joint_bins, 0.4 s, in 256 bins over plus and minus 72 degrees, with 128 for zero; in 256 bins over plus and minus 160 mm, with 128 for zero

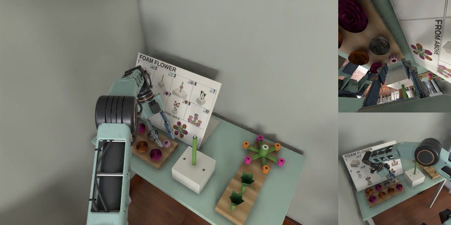R joints -33 59 6 60 -24 88 148, 519 231 68, -14 -51 -85, 97 -26 0, 49. Torso joints 230. Base. Camera 84 -157 842, 53 43 -73, 58 -81 -6

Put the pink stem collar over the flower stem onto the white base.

128 130 128 129 128 125 129 14 128 128 128 128
